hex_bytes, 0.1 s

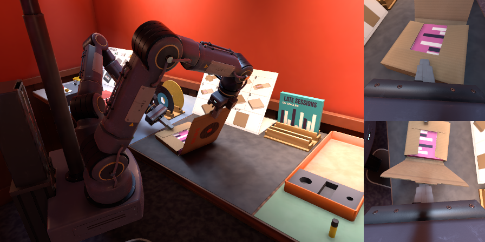R 98 409 887, -27 87 41, 71 -11 70, 0. L -89 578 1138, 71 54 -45, -63 20 -75, 0. Base. Camera 623, -3 43 90, 100 6 0

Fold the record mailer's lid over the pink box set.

8CF8468917E183A715FFF800800800800800800FFF800800800
